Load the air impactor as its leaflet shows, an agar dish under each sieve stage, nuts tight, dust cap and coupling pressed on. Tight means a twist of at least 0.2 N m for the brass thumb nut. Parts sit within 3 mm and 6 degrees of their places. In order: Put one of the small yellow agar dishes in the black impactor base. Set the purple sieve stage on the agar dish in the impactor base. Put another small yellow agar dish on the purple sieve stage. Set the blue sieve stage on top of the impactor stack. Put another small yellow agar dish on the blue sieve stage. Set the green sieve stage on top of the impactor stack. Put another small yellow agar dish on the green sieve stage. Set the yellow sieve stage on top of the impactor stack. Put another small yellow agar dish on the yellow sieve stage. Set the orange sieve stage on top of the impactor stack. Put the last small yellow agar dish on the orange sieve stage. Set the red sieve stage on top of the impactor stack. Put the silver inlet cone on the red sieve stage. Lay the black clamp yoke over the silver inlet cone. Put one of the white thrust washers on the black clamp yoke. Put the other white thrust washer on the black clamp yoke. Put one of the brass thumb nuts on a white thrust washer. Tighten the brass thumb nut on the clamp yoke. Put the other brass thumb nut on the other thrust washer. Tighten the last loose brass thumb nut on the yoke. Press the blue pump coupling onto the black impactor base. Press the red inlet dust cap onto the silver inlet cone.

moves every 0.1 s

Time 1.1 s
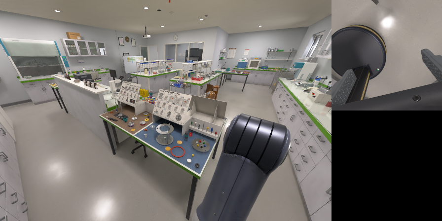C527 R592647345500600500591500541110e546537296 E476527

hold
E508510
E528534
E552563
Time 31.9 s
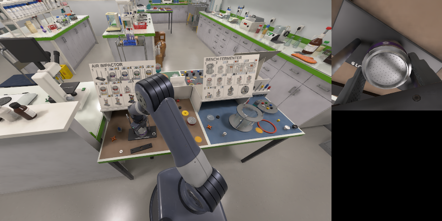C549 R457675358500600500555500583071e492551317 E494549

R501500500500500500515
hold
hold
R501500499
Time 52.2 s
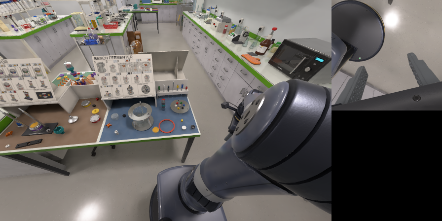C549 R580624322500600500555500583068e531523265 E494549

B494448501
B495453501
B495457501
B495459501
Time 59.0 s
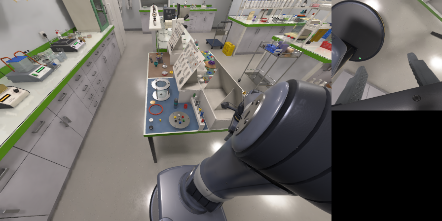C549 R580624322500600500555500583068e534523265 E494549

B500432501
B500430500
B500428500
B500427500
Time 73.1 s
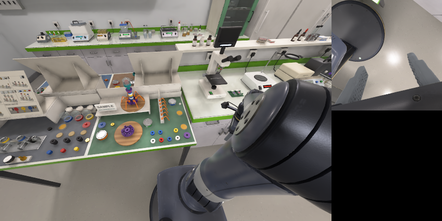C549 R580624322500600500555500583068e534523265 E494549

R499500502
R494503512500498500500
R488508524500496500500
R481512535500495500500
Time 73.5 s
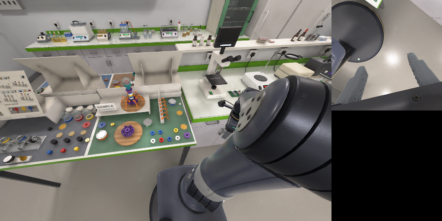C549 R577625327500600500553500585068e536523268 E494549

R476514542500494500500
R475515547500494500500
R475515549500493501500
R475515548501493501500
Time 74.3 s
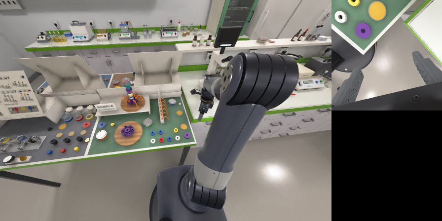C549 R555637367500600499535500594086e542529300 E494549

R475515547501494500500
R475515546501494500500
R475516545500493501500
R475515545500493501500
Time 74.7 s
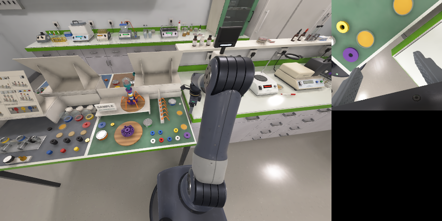C549 R544644387500600499525501597086e539539318 E494549

R476514545501493500500
R476513545501493500500
R476514546501493500500
R475514547501493500500
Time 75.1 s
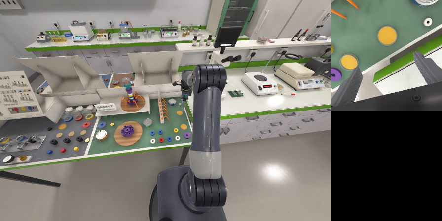C549 R533651407500600499515501599086e534552333 E494549

R476513546501494501500
R476514545501493501500
R476517545501493500500
R478523540501493500500
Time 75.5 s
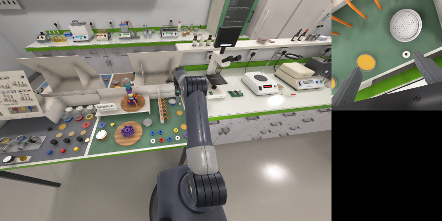C549 R523657427500600499505501600086e529572347 E494549

R482529533501493500500
R490528520501494500500
R496522507
R499511501501499501500
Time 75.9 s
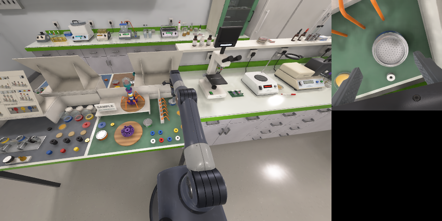C549 R517669437500600500497500600086e526592354 E494549

R500503500
hold
hold
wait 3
R501498498
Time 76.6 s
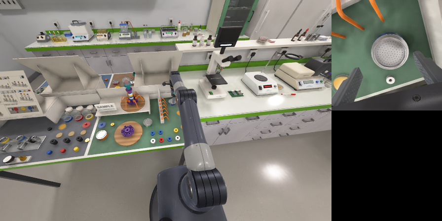C549 R517670437500600500496500600086e526593355 E494549

hold
hold
hold
R499507502
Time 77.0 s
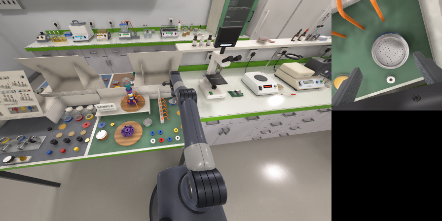C549 R517670437500600500496500600086e526592354 E494549

R498514504
R498516504
R498514503
R499515501
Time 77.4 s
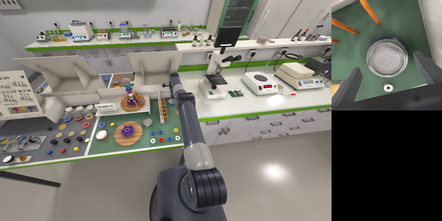C549 R516676439500600500496500600086e526601356 E494549

R500515499
R500513499
R500511499
R500506499
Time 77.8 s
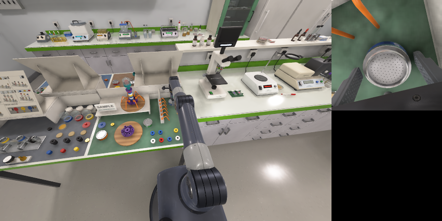C549 R516682439500600500496500600086e525605356 E494549

hold
hold
R500499499500499500478
hold
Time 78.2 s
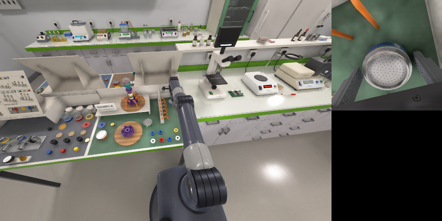C549 R516683439500600500496500600081e525605357 E494549

hold
R501499499
hold
hold
R501493499
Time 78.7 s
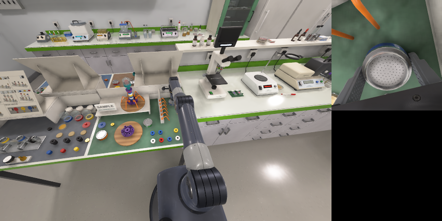C549 R516683439500600500495500600071e525605357 E494549

R501481499
R501472499
R500472499
R500481498
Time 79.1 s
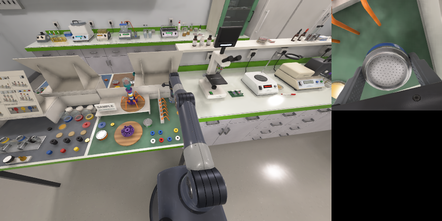C549 R516673439500600500496500600071e525600356 E494549

hold
hold
hold
hold
R501485498500501500500
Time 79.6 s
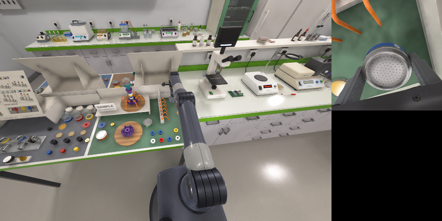C549 R516672439500600500495500600071e525598356 E494549

R503472495500502500500
R509463486500503500500
R514462474500503500500
R519467464500503500500
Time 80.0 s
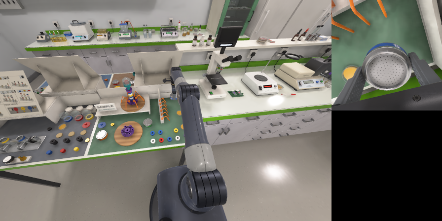C549 R519659433500600500499500600071e527580350 E494549

R522477457500503500500
R525483455499503500500
R525486454499503500500
R525487455499503500500
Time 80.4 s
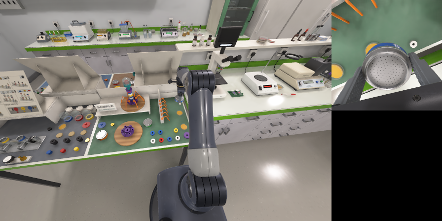C549 R529651415500600500504500600071e532557337 E494549

R525487454499503500500
R525485454499503499500
R526484453500503499500
R527484454500503500500
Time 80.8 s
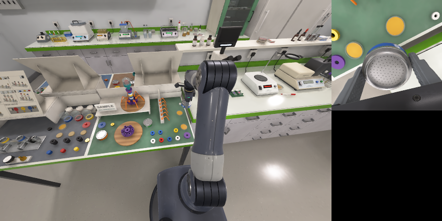C549 R540645395500600500509499600071e537542322 E494549

R527486455499503500500
R527486454499503500500
R526486455500503500500
R525486454500503500500
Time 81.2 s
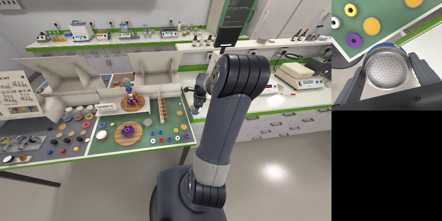C549 R551639375500600501513499599071e541532306 E494549

R524485455499502500500
R524485455499502500500
R524485455499503499500
R524485454499503499500
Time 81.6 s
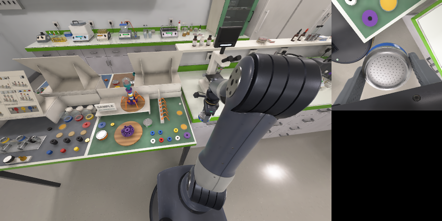C549 R562633355500600500517500599071e542526289 E494549

R524486454499503500500
R524486456500503500500
R525487457500503500500
R524487458499503500500
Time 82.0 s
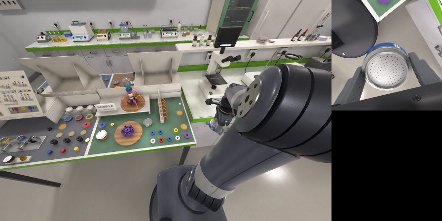C549 R572628336500600501522499598071e539523273 E494549

R523488460
R518490469499502499500
R513492479
R508495489
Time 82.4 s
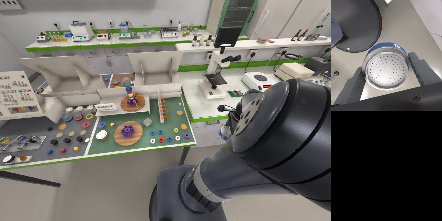C549 R579624322500600500524500597071e534523265 E494549

R503498497
hold
hold
hold
hold
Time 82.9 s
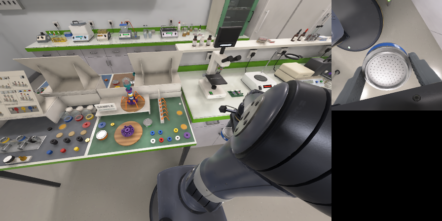C549 R580623321500600500524500597071e533523265 E494549

hold
R500500501
hold
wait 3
B500503500
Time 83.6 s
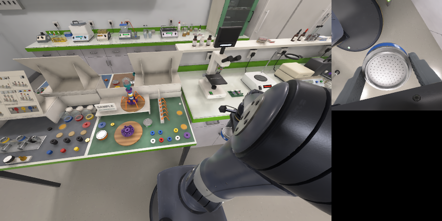C549 R580624322500600500524500597071e534523265 E494549

B499506500
B499510500
R500499500 B499514500
B499517500
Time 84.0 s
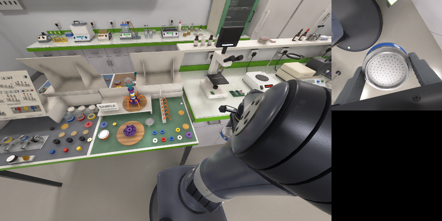C549 R580624322500600500524500597071e534523265 E494549

B498520500
B498524501
B498528501
B498531500
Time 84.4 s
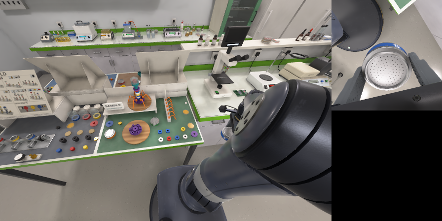C549 R580624322500600500524500597071e535523266 E494549

B497534500
B497537501
B497540501
B497542500
